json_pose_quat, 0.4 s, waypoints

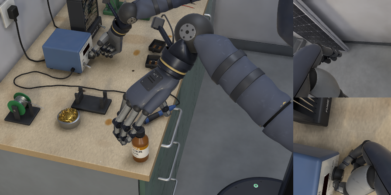R 432 -648 38, 84 -5 -54, -49 -49 -72, 12, tips 14 29 124, 15 67 125, 6 45 63, -10 43 56, -22 42 51. L 573 -13 316, 0 0 -100, -100 0 0, 96, tips 15 12 123, 21 -106 124, 4 -106 125, -13 -107 122, -28 -104 102. Camera 861 527 941, -36 -65 -67, -87 49 -1
{"right": {"position": [0.432, -0.648, 0.038], "rotation": [0.224, -0.750, 0.453, -0.425], "gripper": 0.012, "thumb": [0.014, 0.029, 0.124], "index": [0.015, 0.067, 0.125], "middle": [0.006, 0.045, 0.063], "ring": [-0.010, 0.043, 0.056], "little": [-0.022, 0.042, 0.051]}, "left": {"position": [0.573, -0.013, 0.316], "rotation": [0.000, -0.707, 0.707, 0.000], "gripper": 0.096, "thumb": [0.015, 0.012, 0.123], "index": [0.021, -0.106, 0.124], "middle": [0.004, -0.106, 0.125], "ring": [-0.013, -0.107, 0.122], "little": [-0.028, -0.104, 0.102]}}

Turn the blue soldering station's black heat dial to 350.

{"right": {"position": [0.433, -0.647, 0.037], "rotation": [0.223, -0.752, 0.453, -0.424], "gripper": 0.025, "thumb": [0.015, 0.019, 0.124], "index": [0.015, 0.076, 0.125], "middle": [0.006, 0.044, 0.068], "ring": [-0.010, 0.041, 0.060], "little": [-0.022, 0.041, 0.054]}}
